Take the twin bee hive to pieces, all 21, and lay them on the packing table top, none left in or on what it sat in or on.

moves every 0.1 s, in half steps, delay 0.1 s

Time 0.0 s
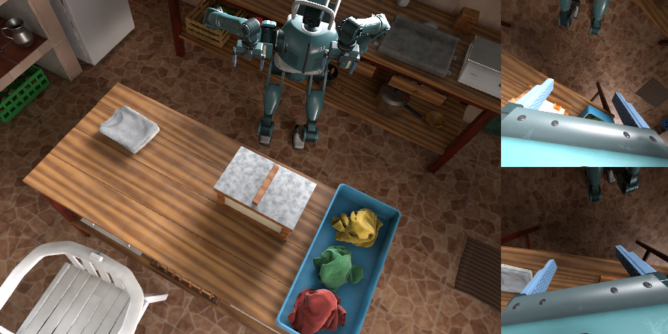C562 R518809540500600499599500487110e478789593 L610783514500600501599500487110e656763561

hold
R500496500 L500496500
R500488500e500488500 L500488500e500488500
R500476500e500474500 L500476500e502474501
R500464500e500462500 L500462500e502460501
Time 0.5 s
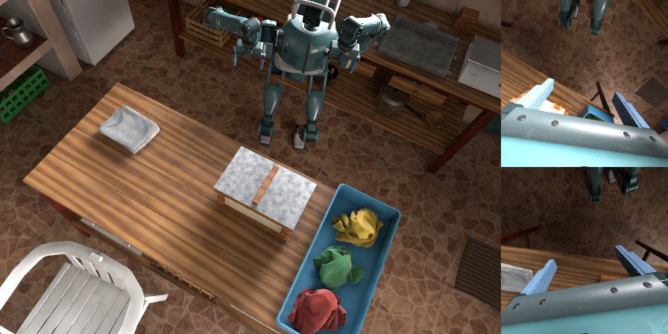C562 R518807540500600499599500487110e479788593 L610781514500600501599500487110e656763561

R500454500e500456500 L500452500e498456499
R500444500e503450499 L500444500e488452504
R500448500e503452499 L500450500e492454503
R500454500e500456500 L500456500e499456502
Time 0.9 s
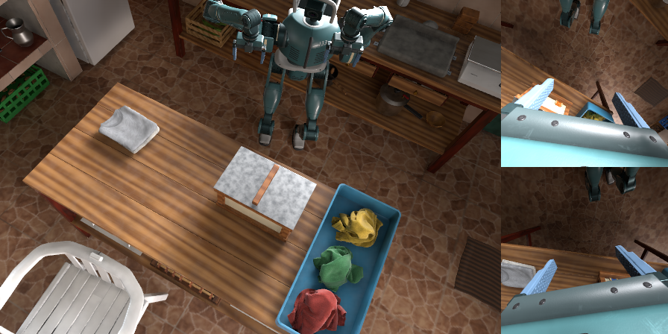C562 R518796540500600499599500487110e479777593 L610770514500600501599500487110e654751562

R500454500e500456500 L500456500e497454503
R500458500e500458500 L500458500e500458500
R500458500e500458500 L500456500e500458500
R500460500e500458500 L500458500e500458500
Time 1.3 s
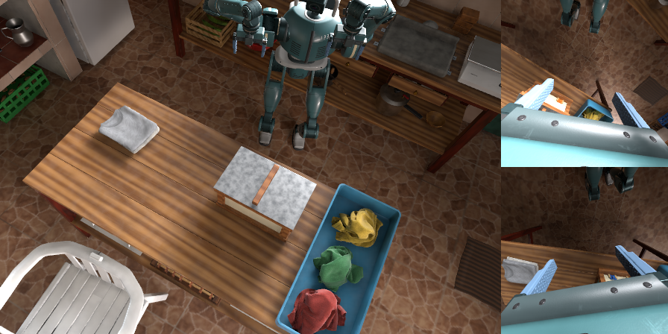C562 R518788540500600499599500487110e479770593 L610762514500600501599500487110e654745562

R500458500e500456500 L500456500e499456502
R500458500e500456500 L500458500e503458499
R500456500e500456500 L500458500e500456500
R500456500e500456500 L500458500e500456500
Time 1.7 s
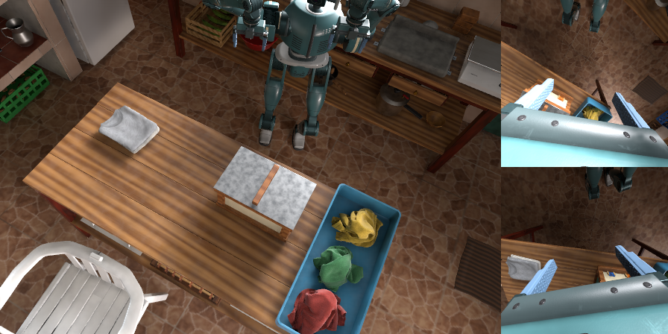C562 R518779540500600499599500487110e479761593 L610753514500600501599500487110e654736562

R500456500e500456500 L500456500e500456500
R500458500e500458500 L500458500e503458499
R500462500e498460499 L500462500e507460494
R500470500e496462500 L500470500e512460496
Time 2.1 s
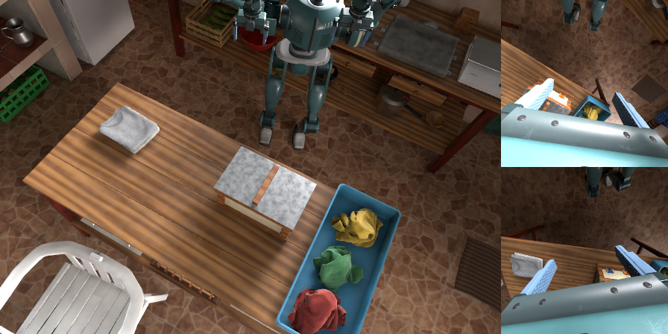C562 R518770540500600499599500487110e479752593 L610744514500600501599500487110e654727562

R500482500 L500480500
L500492500
hold
hold
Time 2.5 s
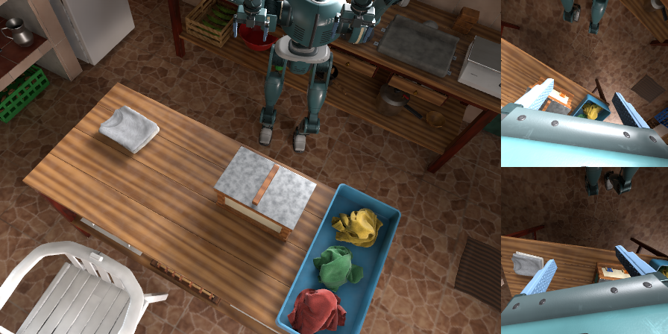C562 R518767540500600499599500487110e478747593 L610741514500600501599500487110e656721561

hold
hold
B504502497
B512505492
B523510484
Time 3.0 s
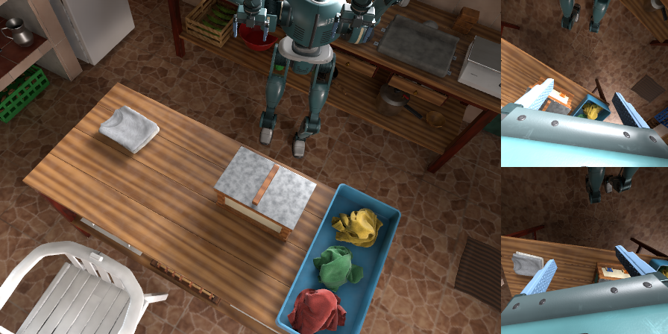C562 R518767540500600499599500487110e479747593 L610740514500600501599500487110e655722561

B533515477
B543519470
R501500496 B550522465
B556524461
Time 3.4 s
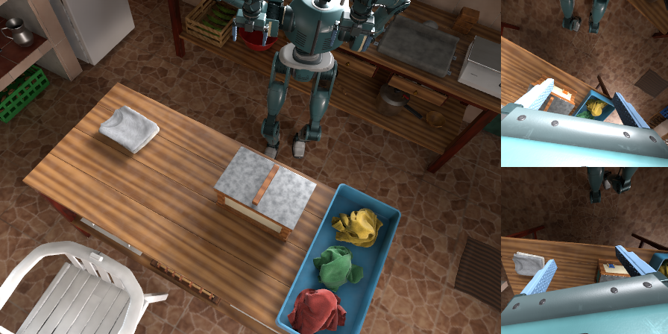C562 R517767532500600499598500481110e481747587 L607740500500600501598500481110e656722544

B560525458
B564526456
B564527456
B564527456
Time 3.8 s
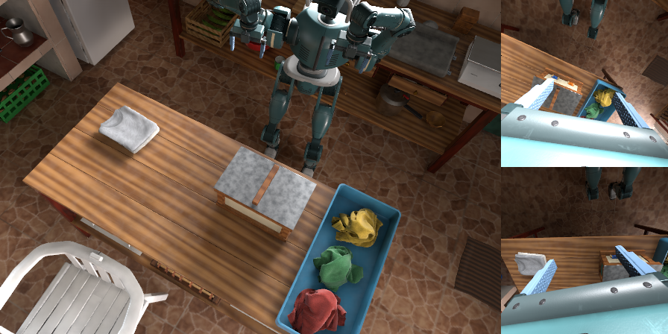C562 R514767514500600499595500468110e486747572 L598740470500600501595500468110e651722503

B560525458
B556523461
B549521466
B542518471
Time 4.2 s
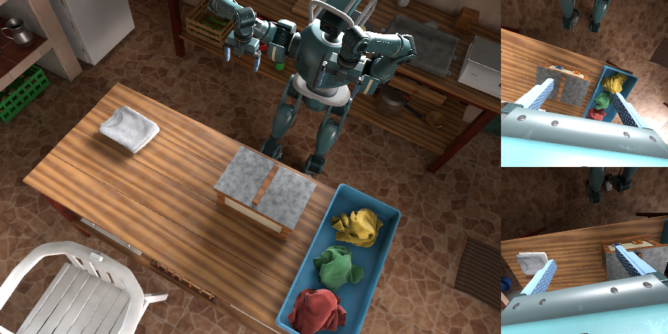C562 R508767498500600499590500457110e488747561 L587741445500600501590500457110e644722473

B533515477
B523510483
B512506491
hold
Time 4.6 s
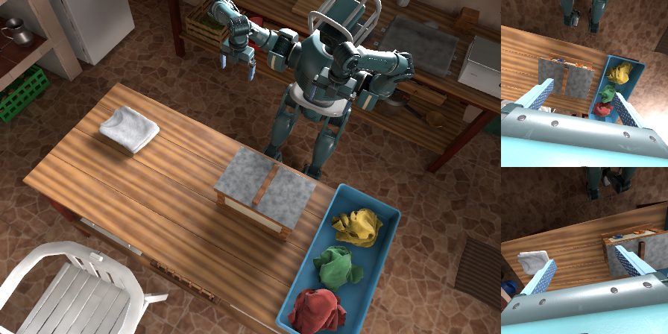C562 R505767491500600500587500451110e488747555 L580741432500600501587500451110e640722460

hold
hold
hold
hold
